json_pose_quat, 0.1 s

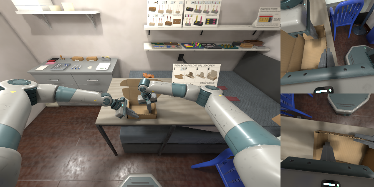R 586 -77 31, 0 -20 -98, 1 98 -20, 0. L 531 27 42, 1 -71 -71, -100 0 -2, 2. Base. Head 0 43. Camera 139 2 639, 73 0 -68, 0 -100 0
{"right": {"position": [0.586, -0.077, 0.031], "rotation": [0.001, 0.003, 0.995, -0.102], "gripper": 0.000}, "left": {"position": [0.531, 0.027, 0.042], "rotation": [0.264, 0.652, -0.655, 0.275], "gripper": 0.002}, "base": [0.000, 0.000, 0.000], "head": [0.001, 0.749]}

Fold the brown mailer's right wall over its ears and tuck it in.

{"right": {"position": [0.587, -0.093, 0.034], "rotation": [-0.001, 0.000, 0.994, -0.107]}, "left": {"position": [0.530, 0.027, 0.039], "rotation": [0.267, 0.651, -0.656, 0.273], "gripper": 0.000}, "head": [0.000, 0.750]}
